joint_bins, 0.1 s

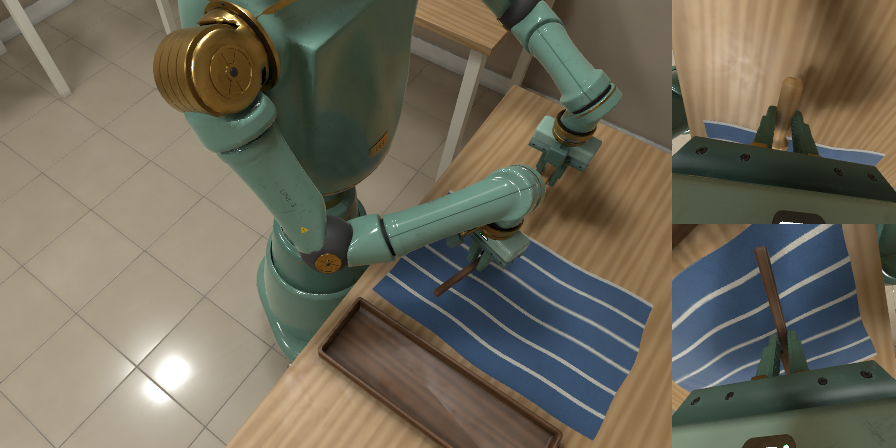R joints 30 0 -43 93 142 146 96, 394 -25 74, -1 0 -100, -96 29 1, 12. L joints 37 39 -48 105 92 -122 -1, 412 225 82, 0 0 -100, 100 0 0, 22. Torso joints 448. Base. Camera 452 -533 878, -33 43 -84, 80 60 0

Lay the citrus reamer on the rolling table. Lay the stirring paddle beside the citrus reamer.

126 123 129 121 130 117 123 20 128 128 128 128 128 128 128 41 128 128 128 128
